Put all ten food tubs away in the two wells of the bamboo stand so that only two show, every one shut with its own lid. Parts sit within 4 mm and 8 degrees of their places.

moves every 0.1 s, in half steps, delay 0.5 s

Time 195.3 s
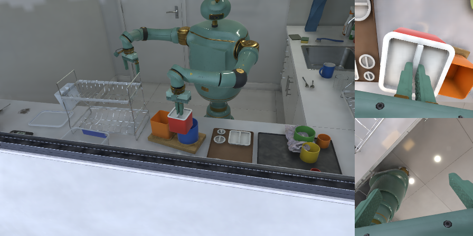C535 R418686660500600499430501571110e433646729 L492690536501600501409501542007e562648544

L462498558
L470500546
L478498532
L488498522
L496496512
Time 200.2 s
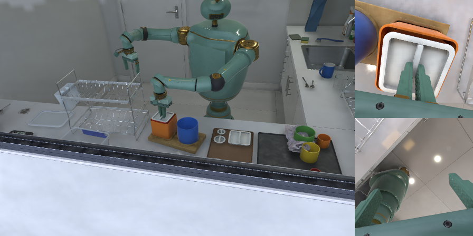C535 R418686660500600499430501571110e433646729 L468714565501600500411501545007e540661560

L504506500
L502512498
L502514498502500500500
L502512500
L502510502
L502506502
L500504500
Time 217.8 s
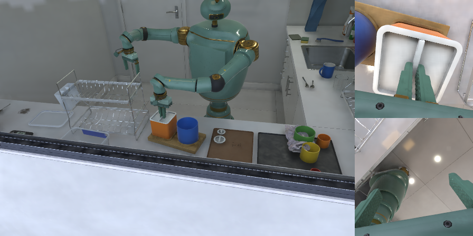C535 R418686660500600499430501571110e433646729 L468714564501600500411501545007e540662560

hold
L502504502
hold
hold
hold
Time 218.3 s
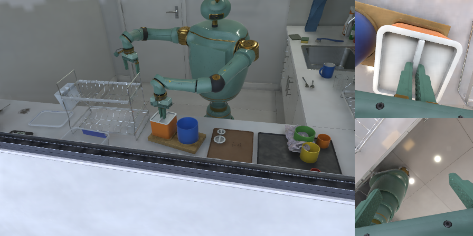C535 R418685660500600499430501571110e433646729 L468715564501600500411501545007e540662560

hold
L502504502500500500515
L502504502500500500509
hold
hold
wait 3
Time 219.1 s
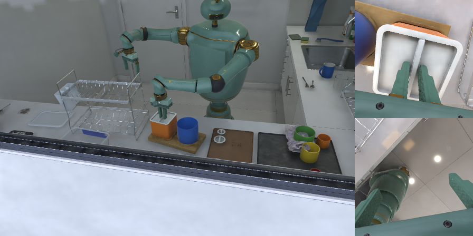C535 R418686661500600499430501571110e433646729 L468715565501600501411501545021e540663560

L500494500
L500486500
L500476500
L502468500
L502468500
L500472500
L500476500
L502480500
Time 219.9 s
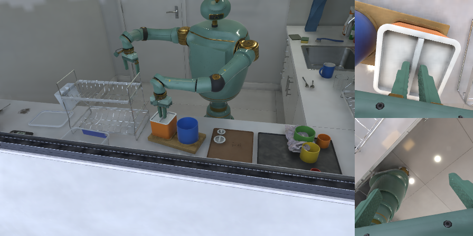C535 R418686660500600499430501571110e433646729 L468714565501600500411501545016e540662560

L502486500
L500490500
hold
hold
hold
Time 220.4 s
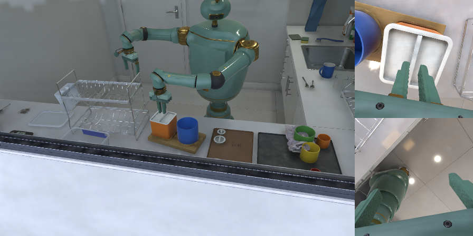C535 R418686661500600499430501571110e433646729 L468706564501600500411501545016e540657559

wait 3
L522500500500498500500
L546500498500496500500
L572500490500494500500e564512452
L590500486500494500500
L600502488502492500500
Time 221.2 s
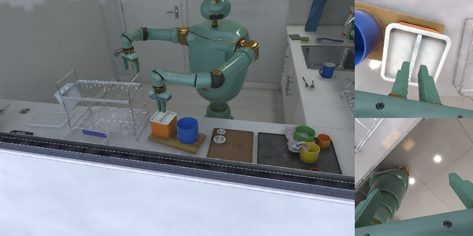C535 R418686661500600499430501571110e433646729 L468705564501600500411501545016e540656559

L602502492502492498500
L602502494502492498500
L600500494502492498500
L602502492502492498500
L602508490500492498500e594504484
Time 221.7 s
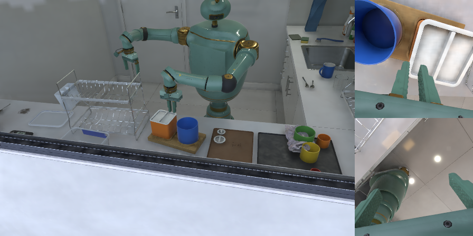C535 R418686660500600499430501571110e433646729 L485705563500600500409500541016e553658550

L594526490494488498500e590514492
L586542488490486500500e584520498
L584552488486484502500
L584556488484484502500
L580556490484484504500
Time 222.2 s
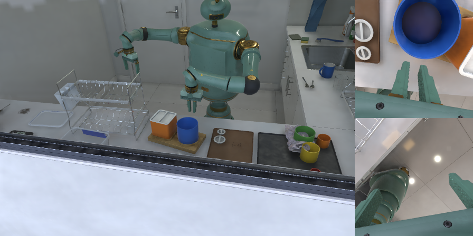C535 R418686660500600499430501571110e433646729 L512705561500600501406499534016e579657540

L572558496484484504500
L558562508480488504500
L544568520474490502500
L532560522476492502500
L522544520482494502500
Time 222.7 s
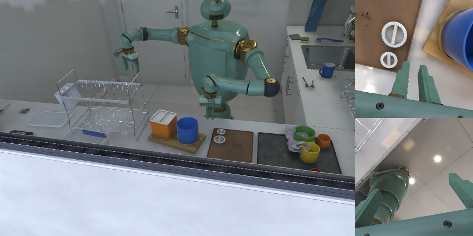C535 R418685660500600499430501571110e433646729 L538720557498599487402500519016e607663541

L516530514488496502500
L510518510492498502500
L504508506
hold
hold
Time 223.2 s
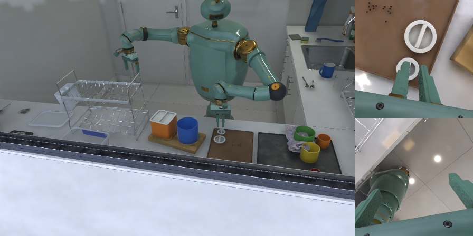C535 R418686661500600499430501571110e433646729 L549735561497595469400500510016e613670544

hold
hold
hold
hold
hold
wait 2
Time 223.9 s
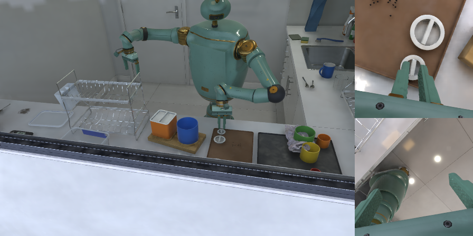C535 R418685661500600499430501571110e433646729 L550738563497593464400500508016e612674546

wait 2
L500508498498498500500
L500516496498496498500
L500520496
L500520496500498500500
L500516498
L500510500
L500506500
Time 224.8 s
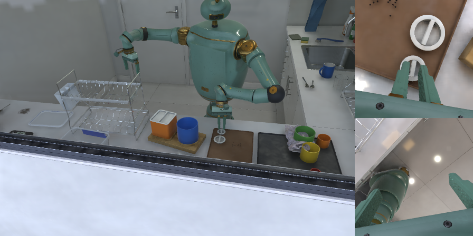C535 R418685661500600499430501571110e433646729 L550739562498593464400500507016e612675546

L500508500
hold
L500508502
hold
hold
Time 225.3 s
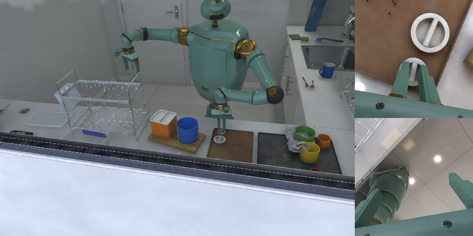C535 R418685661500600499430501571110e433646729 L550743562498593463400501506016e611676547

hold
hold
hold
L500508500502500500493
hold
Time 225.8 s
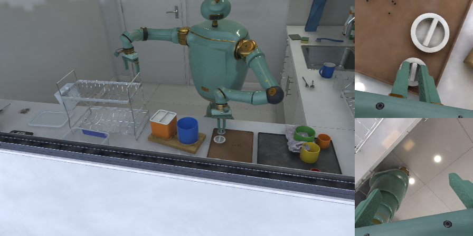C535 R418685661500600499430501571110e433646729 L550743562498593463400501506016e611677547

hold
L500504500
hold
hold
hold
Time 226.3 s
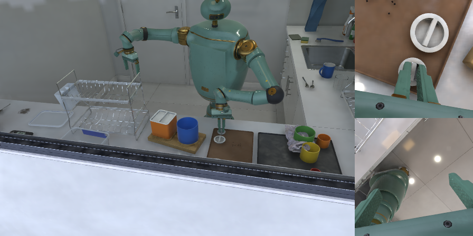C535 R418685661500600499430501571110e433646729 L550743562499593463400501506008e611677547

hold
hold
hold
hold
hold
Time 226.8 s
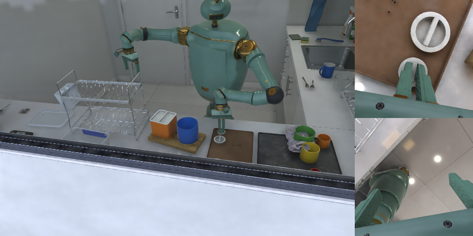C535 R418685661500600499430501571110e433646729 L550744562498593463400501506008e611677547

hold
hold
hold
hold
hold
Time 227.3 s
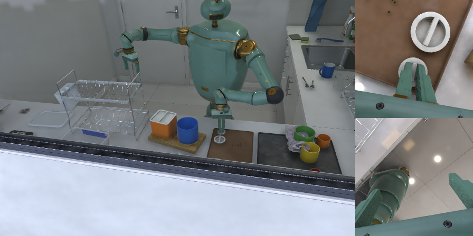C535 R418685661500600499430501571110e433646729 L550744562498593463400501506008e611677547

hold
hold
hold
hold
hold
hold
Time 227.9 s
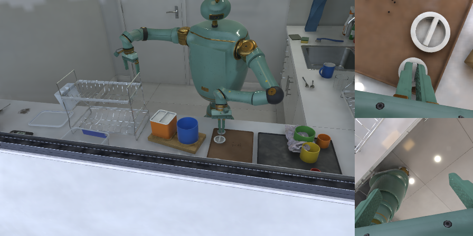C535 R418685661500600499430501571110e433646729 L550744562498593463400501506008e611677547

hold
hold
hold
hold
hold
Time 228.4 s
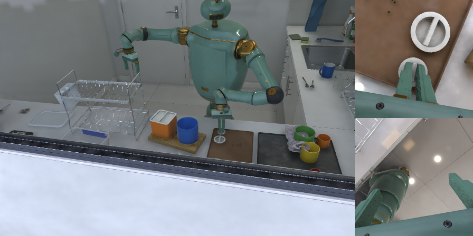C535 R418685661500600499430501571110e433646729 L550744562498593463400501506008e611677547

hold
hold
hold
hold
hold
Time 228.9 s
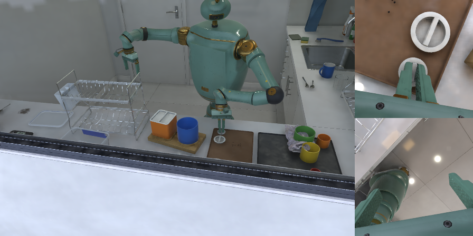C535 R418685661500600499430501571110e433646729 L550744562498593463400501506008e611677547

L500504500500500500495
hold
hold
hold
hold
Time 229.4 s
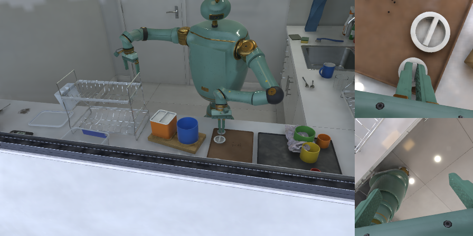C535 R418685661500600499430501571110e433646729 L550744562498593463400501506008e611677547

hold
hold
hold
L500498500
L498492500
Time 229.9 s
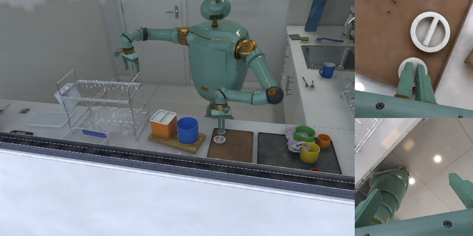C535 R418685661500600499430501571110e433646729 L550744562498593463400500506007e611677547

L498484498
L500478496
L502478490
L502482486
L502486488
L500488490
L500492494
L500494496
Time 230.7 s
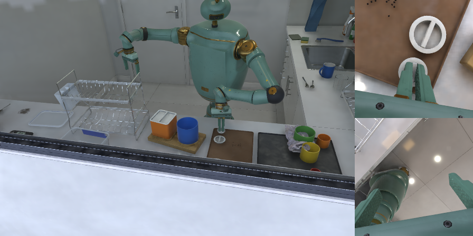C535 R418685661500600499430501571110e433646729 L550740561498593463400500506006e611676546

hold
hold
hold
hold
hold
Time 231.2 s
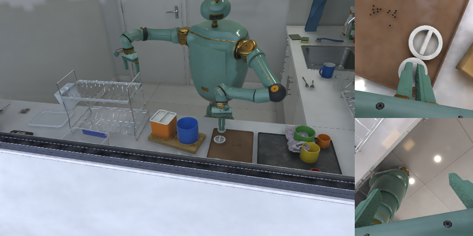C535 R418685661500600499430501571110e433646729 L550737558498593463400501506007e613673545

hold
L508496484500498500500
L518490464
L530484440500498500500
L540478422500498500500
L542474416500496500500
L542476416
L550482420498496500500
L560486426498492500500
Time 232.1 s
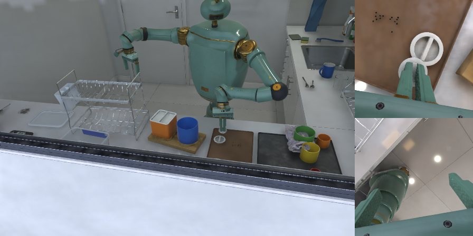C535 R418686661500600499430501571110e433646729 L552736554499593463400501505006e617670546

L566490432500492500500
L570496436500492500500
L570498438500490500500
L566496436500490500500
L570496438500490500500
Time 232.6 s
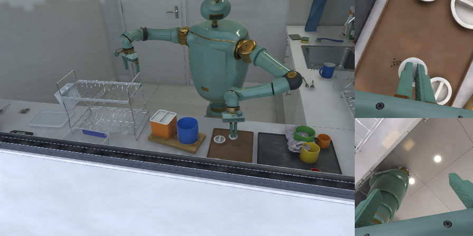C535 R418686660500600499430501571110e433646729 L564731532500593463400501502006e633658550

L574498440498490500500
L572498438498492500500
L570496436500492500500
L568494436500490500500
L570492434498490500500
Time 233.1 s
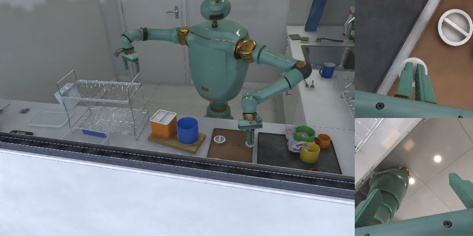C535 R418685661500600499430501571110e433646729 L584729512504593464400501492006e645648558

L570492436498492500500
L570494438500492500500
L570498442500490500500
L572500446498490500500
L582502460498494500500
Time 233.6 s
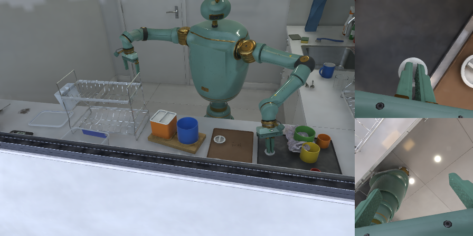C535 R418685660500600499430501571110e433646729 L602729497506593464401501484006e648645560

L590504472500494500500
L590504478500494498500
L582506480500496498500
L562512484498496500500
L540516488
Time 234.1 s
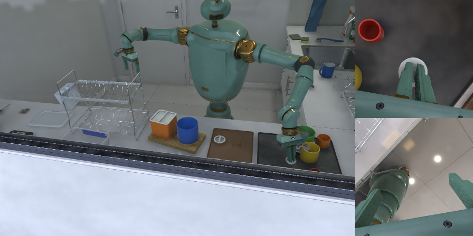C535 R418685660500600499430501571110e433646729 L622728480509593465403500476007e647646559

L522518494
L508518498
L500512500
hold
hold
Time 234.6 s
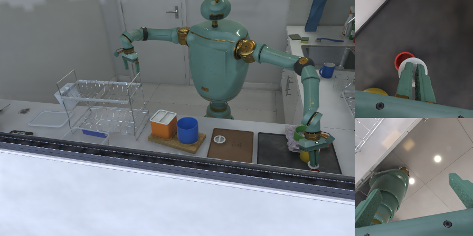C535 R418685660500600499430501571110e433646729 L644730474510593465404500472007e646647559

hold
hold
hold
hold
hold
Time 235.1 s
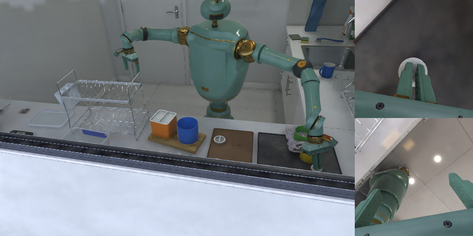C535 R418685660500600499430501571110e433646729 L647734473511593464404500471007e645649558

L502504500502500500500
L502508500
L500512500
L502514498500500498500
L502514500
L500510500
L500508500
L500508500
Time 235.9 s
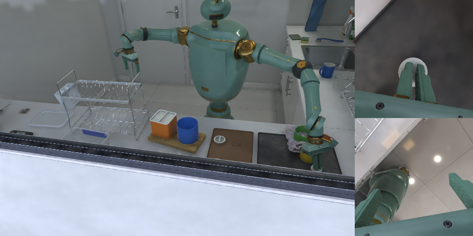C535 R418685660500600499430501571110e433646729 L647734473511593465404500471007e644650557

L498508500
L498506502
L498508500
L498508500
hold
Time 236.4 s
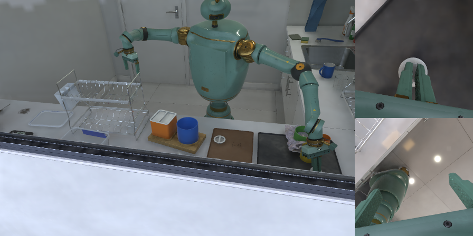C535 R418685660500600499430501571110e433646729 L647738472512593465404501471007e643652556

hold
hold
hold
hold
L498510502
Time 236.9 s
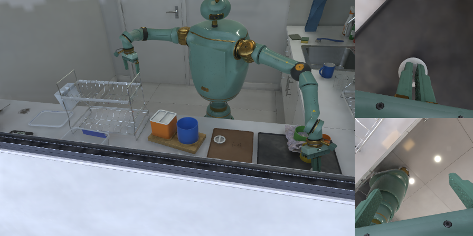C535 R418686661500600499430501571110e433646729 L647738472512593465404501471007e643652556

hold
L498514500
L498516500
L498516500
hold
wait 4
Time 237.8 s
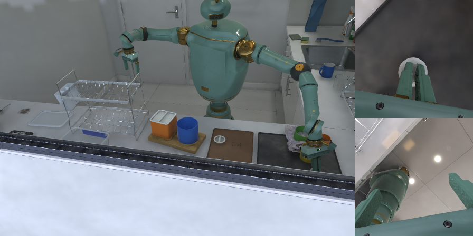C535 R418686661500600499430501571110e433646729 L647739473512593464404501471007e643652556

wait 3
L498512500
L498508500
L498500500
L500492500
L500484500
L500480502
L500482502
L500486500
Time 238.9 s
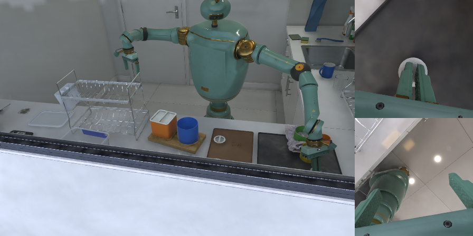C535 R418686661500600499430501571110e433646729 L647739473512593465404501471007e643652556

L500490500
L500494500
L500496500
hold
hold
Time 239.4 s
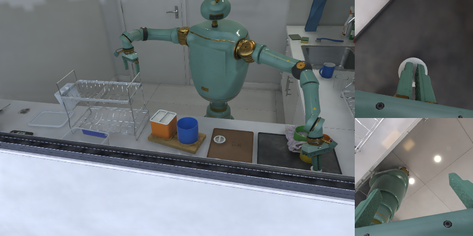C535 R418685661500600499430501571110e433646729 L647735473512593465404501471007e644650557

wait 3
L504484502
L510464504
L518442508500500502500
L522432512
L532446526
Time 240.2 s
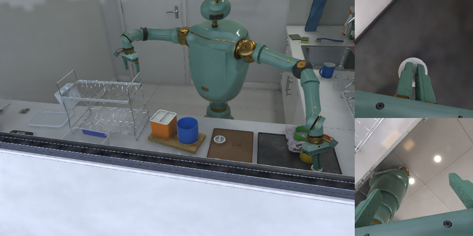C535 R418685660500600499430501571110e433646729 L647734472512593465404501471007e644649557

L544468540500498500500
L552486550500496500500
L556494558500496502500
L558496560500496500500e528468544
L554496560500496500500
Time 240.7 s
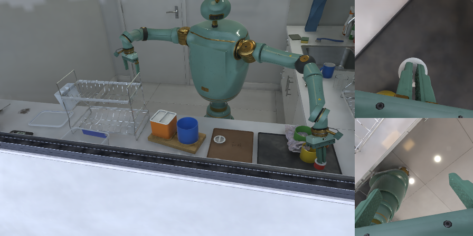C535 R418685660500600499430501571110e433646729 L651723474511593465404500471006e649643561

L546498564502496500500
L538498570502496500500
L528500576
L522500580500498500500
L522500582500496500500
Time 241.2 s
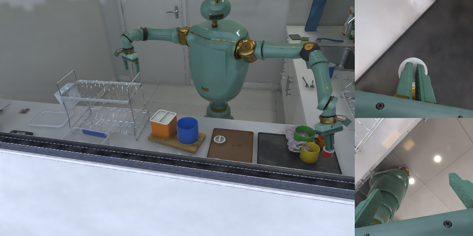C535 R418685660500600499430501571110e433646729 L665718488512593465405500468006e657632573

L522498580
L520498576502498502500e510478554
L518502568502498502500e508486546
L510520542e504498518
L504534516e502510490
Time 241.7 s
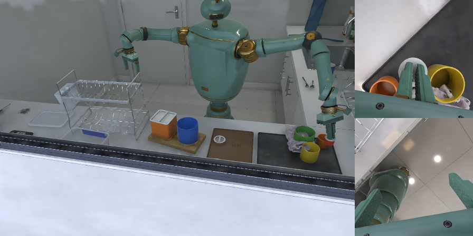C535 R418685660500600499430501571110e433646729 L674718508513593465406500465006e661622586

L502532500e500514482
L502520498e500510488
L500508500e500504494
Le500500498
hold
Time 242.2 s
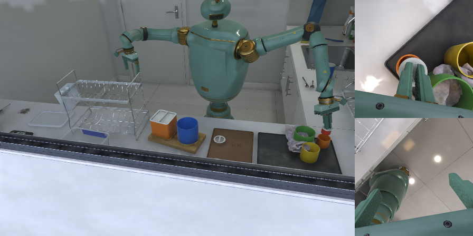C535 R418685661500600499430501571110e433646729 L679719526513593466407500463007e663617597

L500500500
hold
hold
L500502502
L500504500
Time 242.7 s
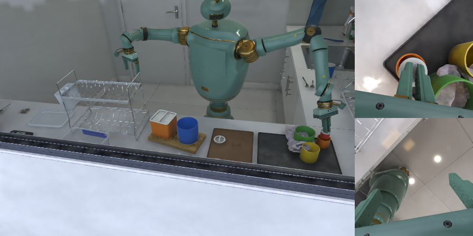C535 R418685660500600499430501571110e433646729 L679724526513593466407500463007e663619594

L500508500
L500512500500500498500
L500514502
L500512502
L502510502
L502508500
hold
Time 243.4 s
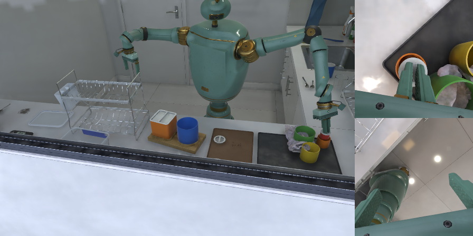C535 R418685661500600499430501571110e433646729 L679726526513593466407500463007e663620593

L500502500
hold
hold
hold
L502508500
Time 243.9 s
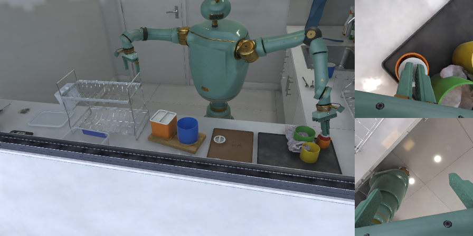C535 R418685661500600499430501571110e433646729 L679729526514593466407501463007e663621591

L502516500
L502516498498498500500
L502512498
L502506500500500500500
hold
hold
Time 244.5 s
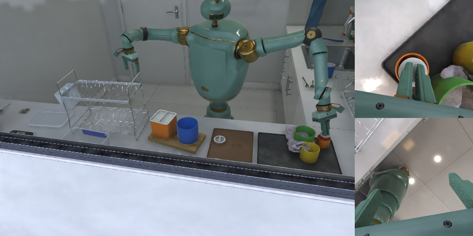C535 R418685661500600499430501571110e433646729 L679730526514593466407501463007e663622589

L500502500
L498506502e504508502
L498512502
L498516500
L500516500
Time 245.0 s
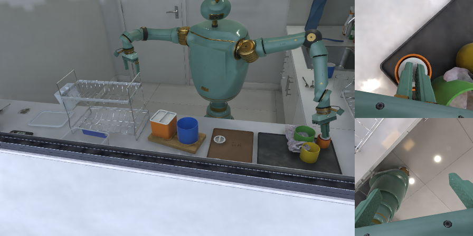C535 R418685661500600499430501571110e433646729 L679733526514593466407500463007e662623588

L500510500
L500508500
L500506500
L500504500500502500500
L500502500
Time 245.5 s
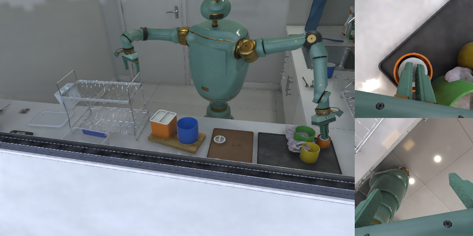C535 R418685661500600499430501571110e433646729 L679736526514593466407501463007e663626587

hold
hold
hold
L500500500500500500514
L500500500500500500503
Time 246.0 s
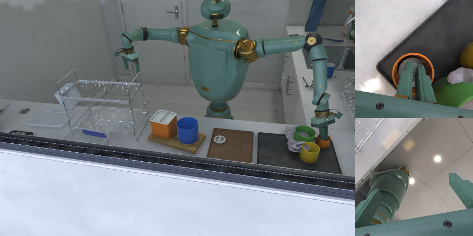C535 R418685661500600499430501571110e433646729 L679738526514593465407500463007e663627586

hold
hold
hold
hold
hold
L500498500
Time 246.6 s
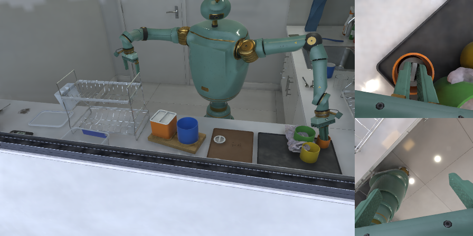C535 R418685661500600499430501571110e433646729 L679738526514593465407500464010e663627586

L500496500
L500492500
L500486502
L500480502
L498476500
L500478500
L500480500
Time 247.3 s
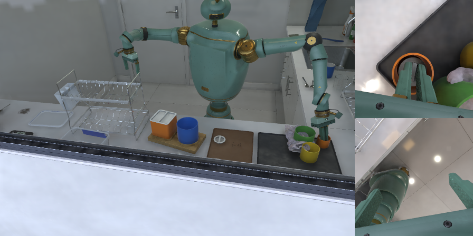C535 R418685660500600499430501571110e433646729 L679737526514593465407501464009e663626586

L500486502
L500492500
L500496500
hold
hold
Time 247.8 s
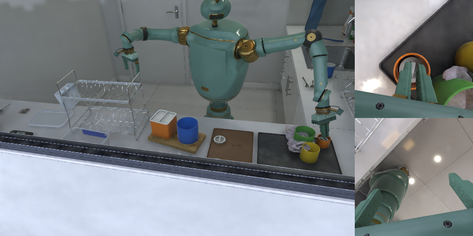C535 R418685661500600499430501571110e433646729 L679732526514593465407501464009e662623588

L500478500500500500540
L500456498500500500540e504484530
L498442498502504500523
L492442496504512500500
L486460490504522498500
